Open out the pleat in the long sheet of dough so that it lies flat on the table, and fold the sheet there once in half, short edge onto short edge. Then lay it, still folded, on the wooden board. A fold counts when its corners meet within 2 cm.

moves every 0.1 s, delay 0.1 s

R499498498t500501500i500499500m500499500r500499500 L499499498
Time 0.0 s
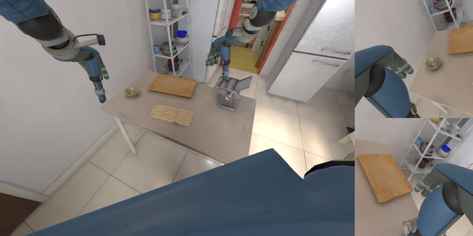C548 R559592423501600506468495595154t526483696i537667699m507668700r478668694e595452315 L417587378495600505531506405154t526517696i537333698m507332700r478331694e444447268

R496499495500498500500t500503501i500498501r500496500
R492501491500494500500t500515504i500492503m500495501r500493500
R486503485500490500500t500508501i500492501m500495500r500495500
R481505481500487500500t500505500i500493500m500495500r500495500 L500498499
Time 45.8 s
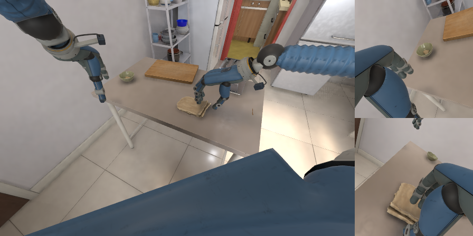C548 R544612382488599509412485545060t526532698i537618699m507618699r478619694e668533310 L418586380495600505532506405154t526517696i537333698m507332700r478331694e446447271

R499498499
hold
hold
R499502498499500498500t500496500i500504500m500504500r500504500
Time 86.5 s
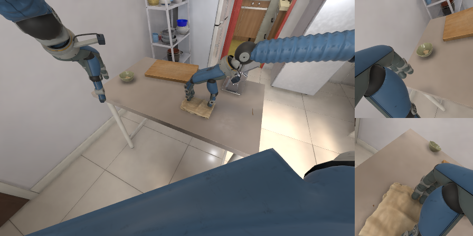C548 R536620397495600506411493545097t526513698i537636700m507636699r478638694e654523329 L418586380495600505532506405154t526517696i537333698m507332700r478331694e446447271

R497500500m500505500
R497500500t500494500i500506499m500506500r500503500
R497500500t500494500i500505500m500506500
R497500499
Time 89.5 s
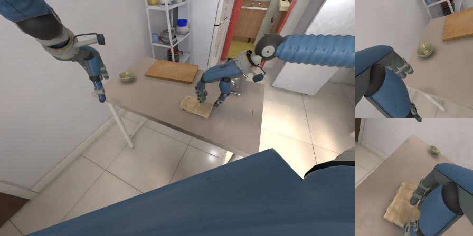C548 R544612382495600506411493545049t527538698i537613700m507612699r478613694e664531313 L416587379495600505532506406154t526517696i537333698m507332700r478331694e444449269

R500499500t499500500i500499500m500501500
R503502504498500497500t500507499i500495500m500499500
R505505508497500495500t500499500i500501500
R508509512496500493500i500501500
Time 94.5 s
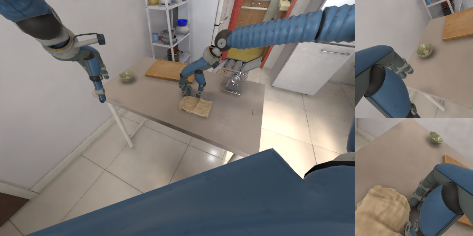C548 R527620412507600500411507545045t527540698i536611699m507610700r478611693e633516345 L418586380495600505532506405154t526517696i537333698m507332700r478331694e446447270

hold
hold
R500497498
R500495498
R499493500
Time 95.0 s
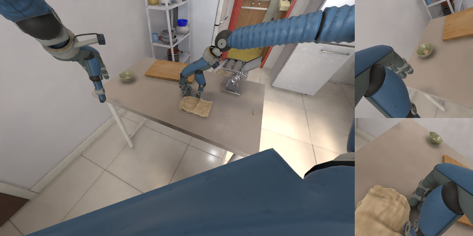C548 R527620412507600500411506545045t527540698i537610699m507610700r478611693e633516345 L418586380495600505532506405154t526517696i537333698m507332700r478331694e446447270

R499492503500500499500i500500501
R497493509
R497495513500500499500
R497500513i500500499
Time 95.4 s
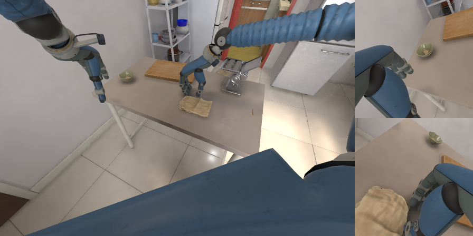C548 R527618413508600499411507545045t527540698i537610700m507610700r478611693e633515345 L418586380495600505532506405154t526517696i537333698m507332700r478331694e446447270

R498504509
R499506504
R500506501
R500503498
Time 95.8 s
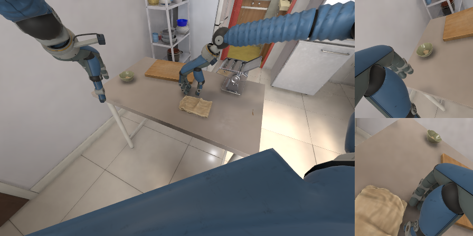C548 R526620416508600499411508545045t527540698i537610699m507610700r478611693e630515347 L418586380495600505532506405154t526517696i537333698m507332700r478331694e446447270

R500501495
R500499493e500506502
R500499493
R500499493i499500501
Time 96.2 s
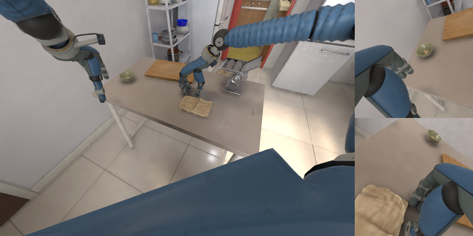C548 R526620416508600499411507545045t527540698i537610699m507610700r478611693e630516347 L418586380495600505532506405154t526517696i537333698m507332700r478331694e446447270

R500499493
R500499492
R500500492i500501500
hold
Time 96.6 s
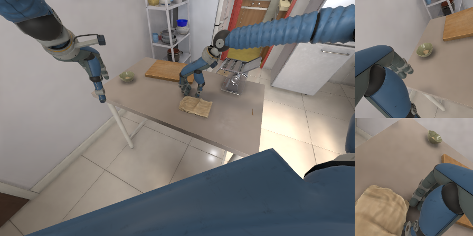C548 R526621414508600500411507545044t527540698i536610700m507610700r478611693e632517346 L418586380495600505532506405154t526517696i537333698m507332700r478331694e446447270

Ri501501500
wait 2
R501500496
R501500495
R501500494
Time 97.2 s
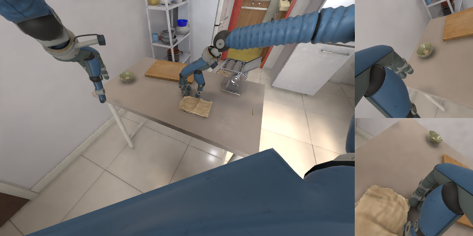C548 R526621413508600500411507545045t527540698i537610700m507610700r478611693e632517346 L418586380495600505532506405154t526517696i537333698m507332700r478331694e446447270

R501499494
hold
hold
hold
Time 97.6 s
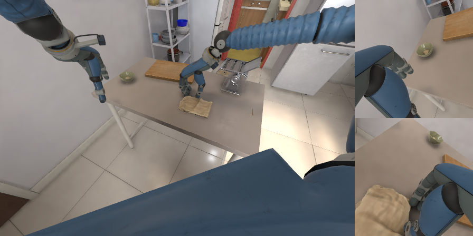C548 R527621412508600500411507545045t527540698i537611700m507610700r478611693e633516346 L418586380495600505532506405154t526517696i537333698m507332700r478331694e446447270

Ri501499500
hold
Ri500499499
R499498499
R499496501
R499492503
R499487505
R499482503
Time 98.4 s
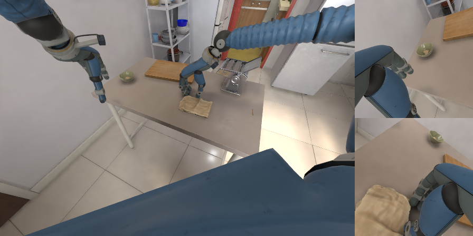C548 R527620412508600499411508545045t527540698i537610699m507610700r478611693e632516346 L418586380495600505532506405154t526517696i537333698m507332700r478331694e446447270

R500477498i500500501
R505475489501499502500
R512475478502499504500
R520479466503498505500e539510472
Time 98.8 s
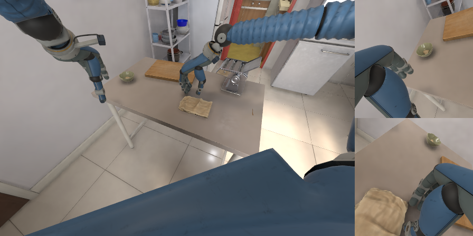C548 R527615413508600500411507545045t527540698i537610700m507610700r478611693e633514344 L418586380495600505532506405154t526517696i537333698m507332700r478331694e446447270

R527485456503497507500
R531491450503497507500
R534497448502496507500
R532502452501497506500
